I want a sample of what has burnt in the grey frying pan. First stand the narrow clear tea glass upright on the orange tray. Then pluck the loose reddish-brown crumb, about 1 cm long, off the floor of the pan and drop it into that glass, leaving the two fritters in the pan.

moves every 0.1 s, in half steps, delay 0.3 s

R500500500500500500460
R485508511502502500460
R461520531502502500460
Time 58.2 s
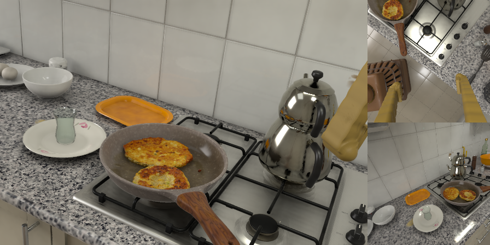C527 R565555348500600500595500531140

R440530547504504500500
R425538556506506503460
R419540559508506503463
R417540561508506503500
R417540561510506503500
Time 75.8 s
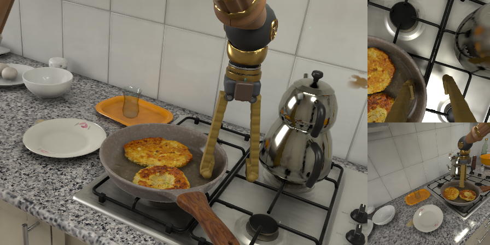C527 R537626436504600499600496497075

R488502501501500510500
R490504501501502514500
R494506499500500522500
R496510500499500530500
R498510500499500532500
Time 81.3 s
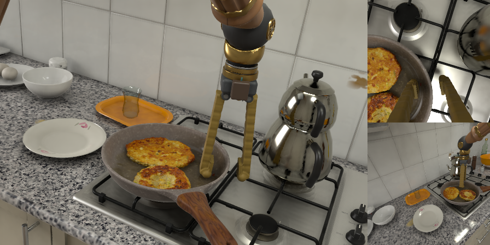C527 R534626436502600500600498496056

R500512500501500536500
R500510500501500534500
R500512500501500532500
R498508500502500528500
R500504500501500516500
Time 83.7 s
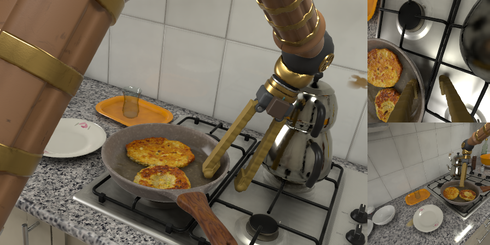C527 R535629436466594501594534497056

hold
hold
hold
R502496500499500490500
R504494500498500478500
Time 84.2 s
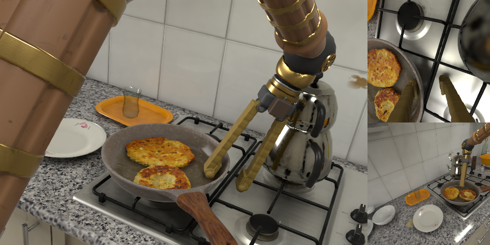C527 R535629436466594501594534497056

R504492500498500472500
R502490498498500472500
R502490500498500472500
R502490498500500472500
R502494500500500482500
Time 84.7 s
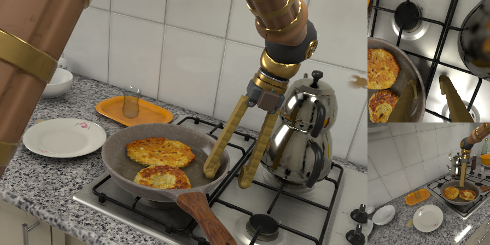C527 R536628436486599500599514496056

hold
R500500500500500500500
hold
hold
hold
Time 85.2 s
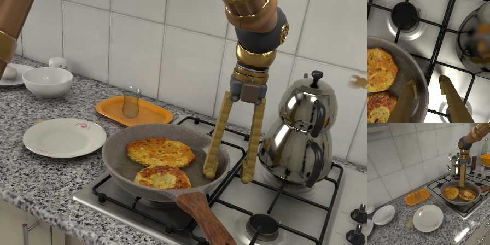C527 R536627436497600500600503496056

R498494500
R498490500
R504490500
R510492499
R510494499
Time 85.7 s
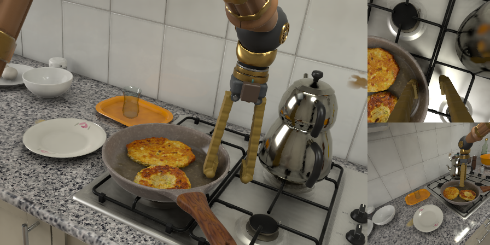C527 R536625436497600500600503496056

hold
R502500500
hold
hold
hold
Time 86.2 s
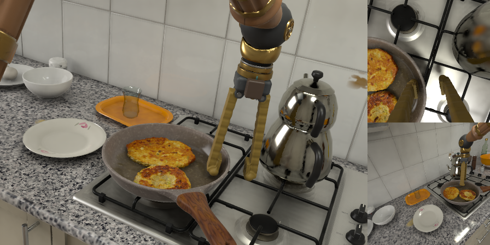C527 R538624436497600500600503496056

hold
R500502500
R500504500
R500506500
R500504500
R500504500
R500500500
hold
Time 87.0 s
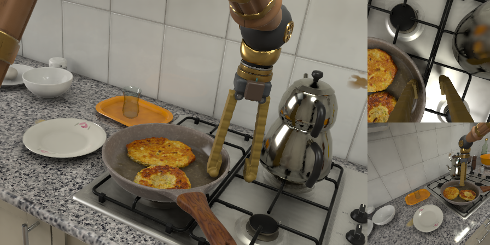C527 R538626436497600500600503496056

hold
hold
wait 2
R496500500
R494500499
R490500499502500500500
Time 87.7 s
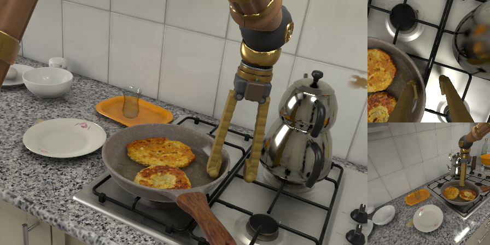C527 R538626436497600500600503496056

R488500499
R486500501
R488500503
R492500501
hold
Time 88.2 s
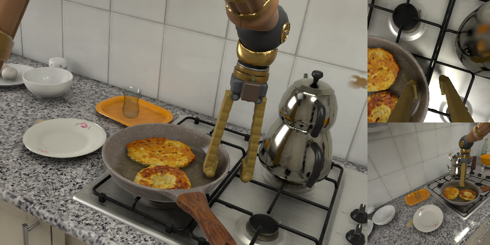C527 R535626436497600501600503496056

hold
hold
R500476500
R500450500500500498500
R500436500500500496500
R494438499499498494500
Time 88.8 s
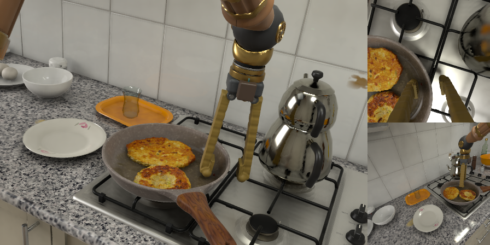C527 R534625436496600500600504496056

R462458499499484494500
R434480498500474498500
R448492500500480500500
hold
hold
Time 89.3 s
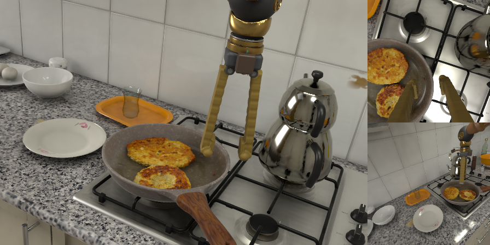C527 R528612436501600500600499504056

hold
R500500500500464500460
R500500500500426500460
R498500500500412500460
R498500500500412500500
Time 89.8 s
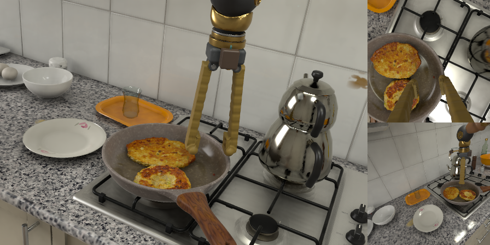C527 R524611436501600500599499513056

R500500500500414500500
R500500498500414500464
R500500498500414500500
R500498500500414500500
R500510500500432500500
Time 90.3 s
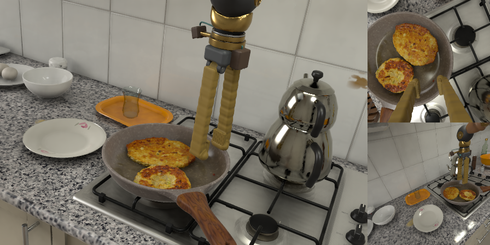C527 R524611436500600500551500586033

R500534500500466500500
R500550500
R500552500
R500538500
R500518500
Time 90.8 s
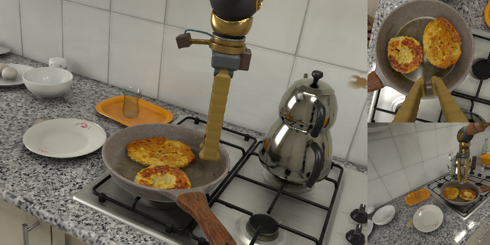C527 R524618436500600500505500600013

hold
hold
hold
R500504502
R500508504
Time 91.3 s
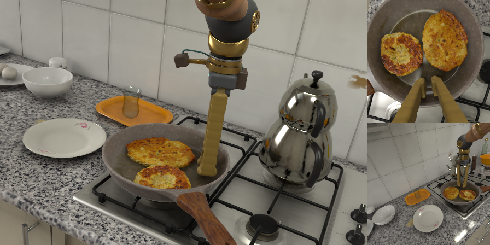C527 R524623436500600500506500600013

R500510504
R502510502
R502510500
R500508500
R498506500
hold
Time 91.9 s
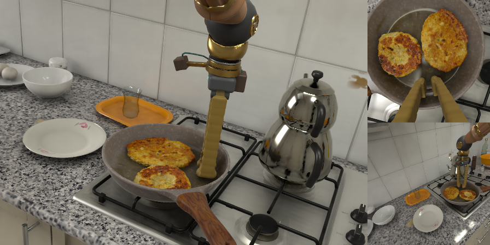C527 R524626436500600500506500600013

R500500500
hold
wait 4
R500498498500512500500
R498498496500524500500
R499498494500518500500
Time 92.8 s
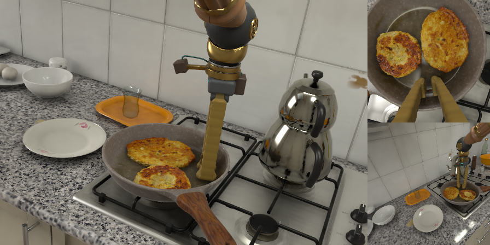C527 R524626437500600500506500600013

R501498494
R499500494
R497500494
R495500492
R495500492
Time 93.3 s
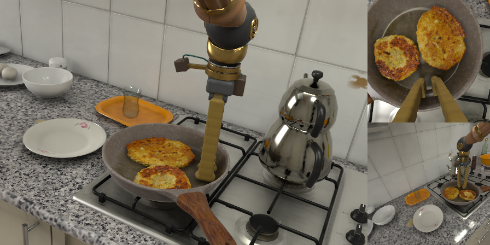C527 R524626435500600500517500598013

R495498492
R497498492
hold
hold
hold
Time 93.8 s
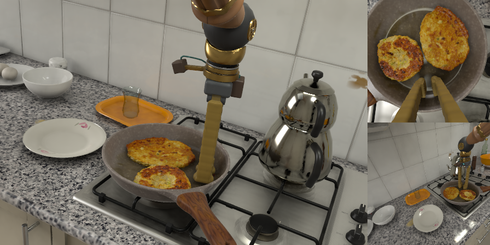C527 R523626433500600500517500598013

R499500508
R499500514
R503500516
R505500514
R503500508
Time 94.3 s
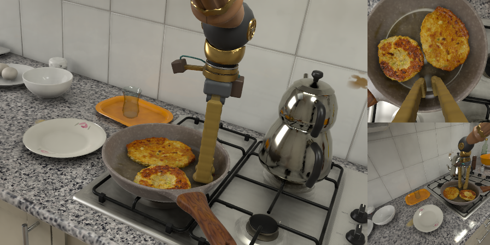C527 R523626435500600500517500599013

hold
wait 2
R502500500
R506500501
R506500501
R506498499
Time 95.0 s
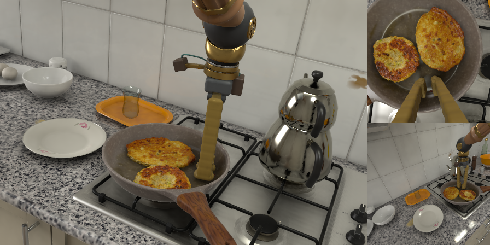C527 R524626436500600500517500598013

R506498499
R500500500
hold
R498500500
hold
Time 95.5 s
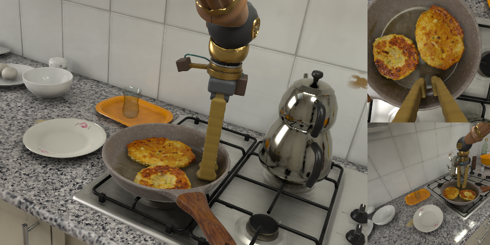C527 R525626436500600500517500599013

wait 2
R500500498
R501502494500502500500
R501502492
R501500492
R499500492
R499500492
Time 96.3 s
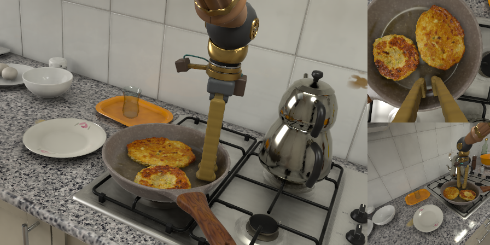C527 R525626435500600500518500598013

R499502494
R499502494
hold
hold
hold
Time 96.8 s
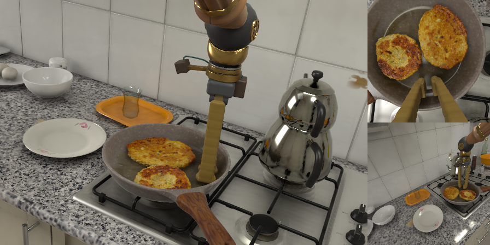C527 R524626434500600500518500598013

R500494500
R502488500500502500500
R502488496500514500500
R501494488500524500500
R501496488500522500500
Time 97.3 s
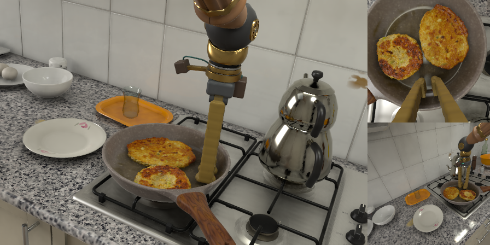C527 R524625434500600500518500598013

R501498492500514500500
R500500496
R500500498
hold
hold
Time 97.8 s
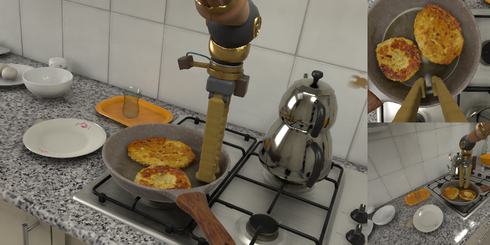C527 R525624431500600500533500594013

R500500500
R500502500
hold
R500502500
R500502500
R500504500
hold
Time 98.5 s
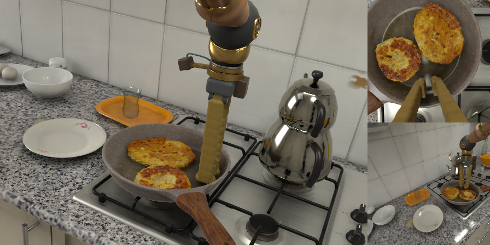C527 R525625431500600500533500594013

R500498500
hold
R500500500
hold
hold
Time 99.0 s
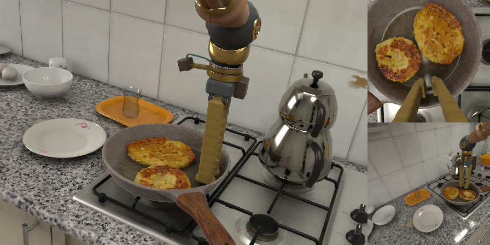C527 R525625431500600500533500594013

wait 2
R498500500
R496500500
hold
R496500500
hold
R496502500
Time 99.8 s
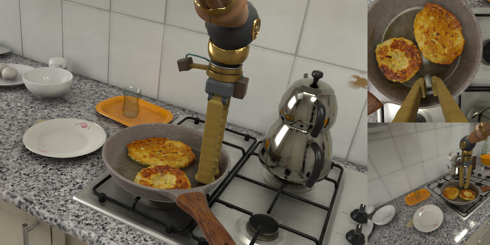C527 R524625431500600500533500594013

hold
R496500502
R496500502
R496500500
R496500500
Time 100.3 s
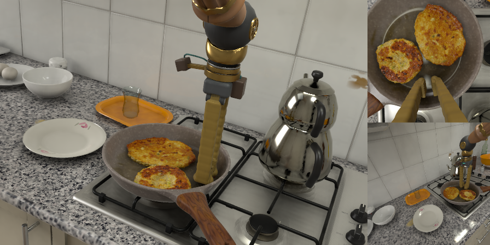C527 R523625431500600500533500594013

hold
R498500500
hold
hold
hold
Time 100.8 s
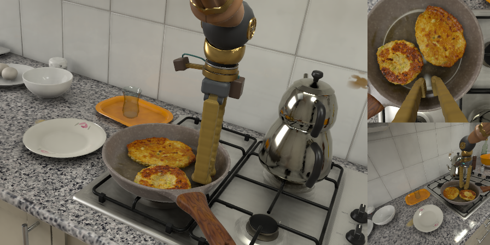C527 R523625431500600500533500594013

R500496500
R502494504498500500500
R502494518
R503498530
R504498522
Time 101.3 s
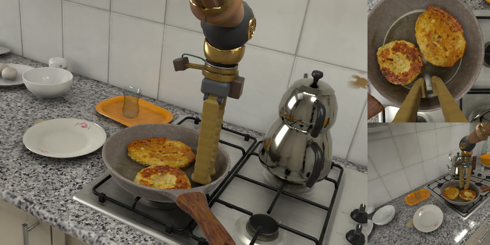C527 R523625432500600500533500594013

hold
R500500500
hold
R500500500500500500497
R504502500
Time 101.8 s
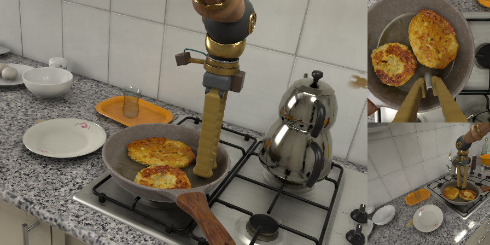C527 R523624436500600499533501594013

R508506501500500500507
R506508501
R502506500
R500506500
R500508500
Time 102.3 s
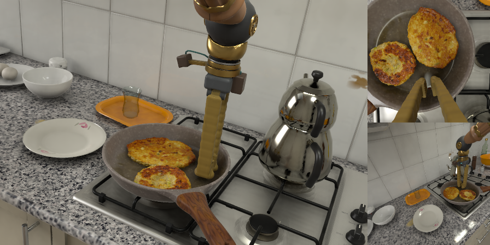C527 R524626436500600499533501594010

R500500500
hold
hold
hold
hold
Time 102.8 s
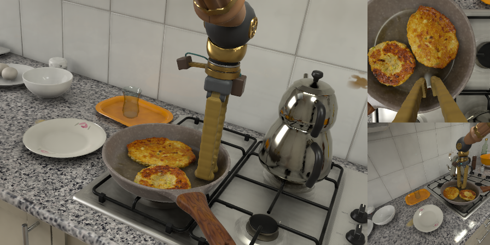C527 R524626436500600499533501594010

hold
hold
R500500498500500500496
hold
hold
R500500500
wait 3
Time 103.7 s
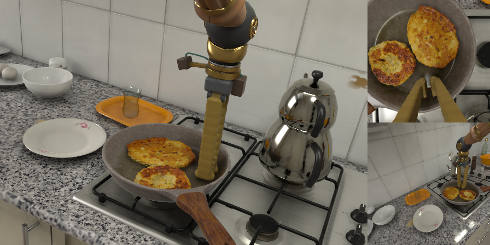C527 R524626436500600499533501594004

hold
hold
hold
R500500500500500500507
hold
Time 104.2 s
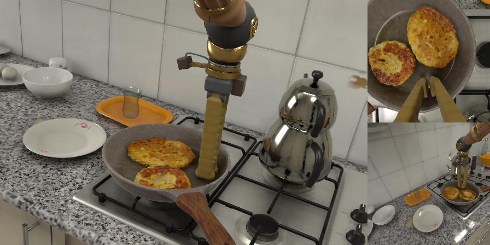C527 R524626436500600499533501594003

hold
hold
hold
hold
hold
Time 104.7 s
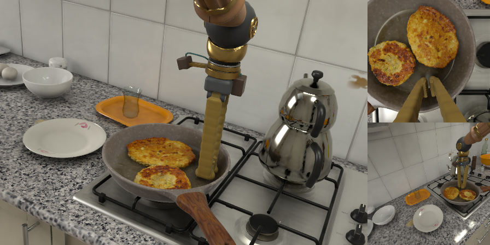C527 R524626436500600499533501594005

hold
hold
R500502500
hold
R500504500
R500506500
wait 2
R500500498502496502500
R500496498502490502500
R502494496500478500500
R503496494500468500500
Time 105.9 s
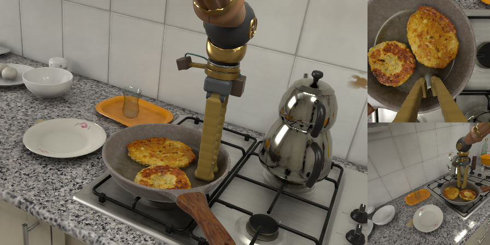C527 R524626436500600500532500595010

R501498494500464500500
R501498494500466500500
R500500496500476500500
R500502498500486500500
hold
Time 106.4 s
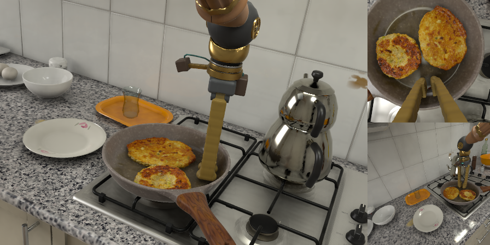C527 R525626435500600500508500600010

R500500500500498500500
hold
hold
R502500500
R502502502
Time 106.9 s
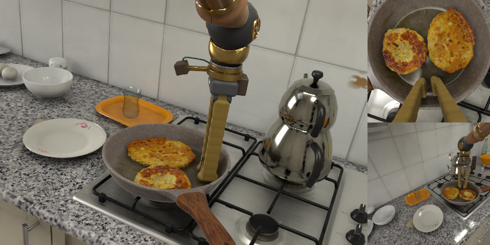C527 R525626435499600500498500600010

R502506502
R500508500
R500508500
hold
R502508500
hold
R502508500500500500497
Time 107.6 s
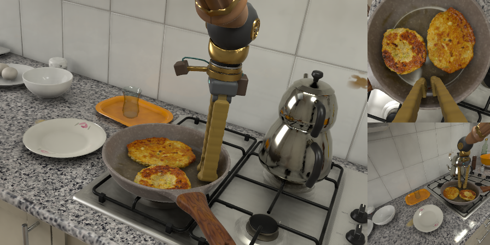C527 R525626435500600500499500600010

hold
hold
hold
hold
hold
R500498500
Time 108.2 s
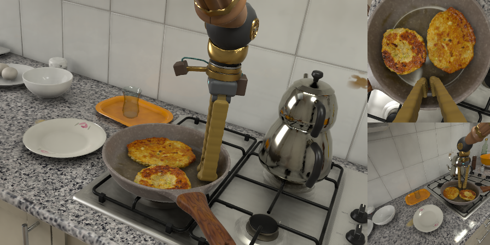C527 R525626435500600500499500600005

R498490500
R496480500
R494476501
R496482502
hold
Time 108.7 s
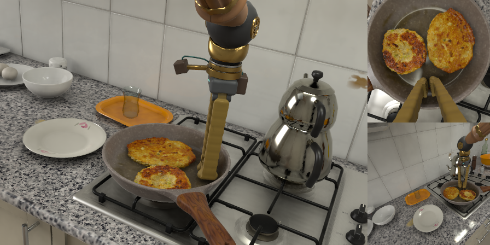C527 R524624435500600500499500600004

hold
hold
R504506498
R508512497
R506514497
R502510498
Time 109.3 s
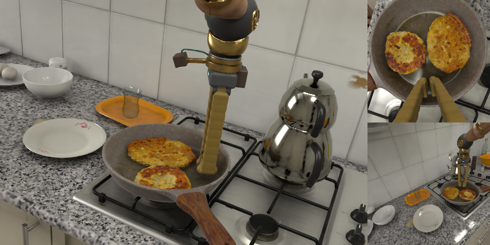C527 R524623435500600500499500600004

hold
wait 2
R502502500
R502504502
R502506502
R502504500
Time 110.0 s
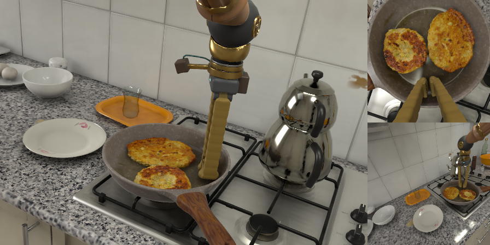C527 R525625434500600500499500600004

R500504498
R500500500
hold
hold
hold
hold
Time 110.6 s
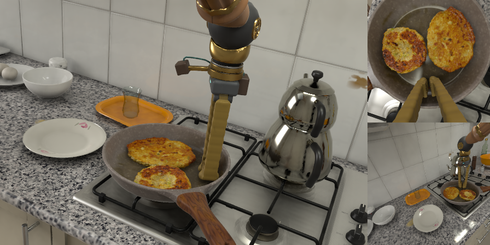C527 R525626435500600500499500600004

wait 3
R498500498
R494502499
R492502499
R492500499
R492500501
R492500501
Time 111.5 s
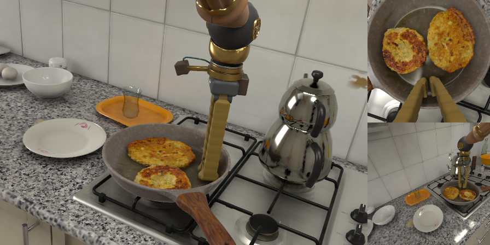C527 R525626435500600500499500600004

R492502499
R492502499
R492502499
R490502499
R492502499
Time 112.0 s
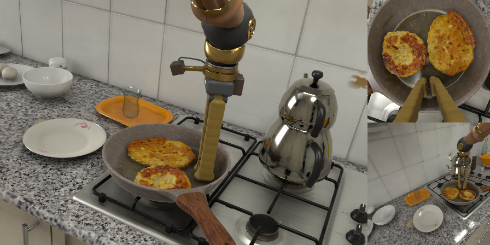C527 R523626435500600500499500600004

hold
R498502500
hold
hold
R500496500500500500507
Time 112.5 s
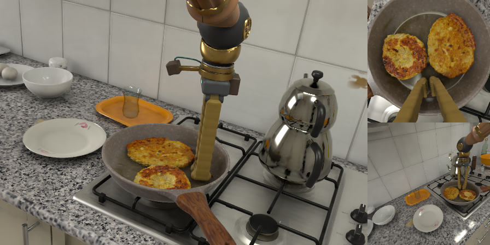C527 R521626435500600500499500600004

R502490498500498500500
R516490497500492500500
R526494496500486500500
R520500498
R506504501
R500504500
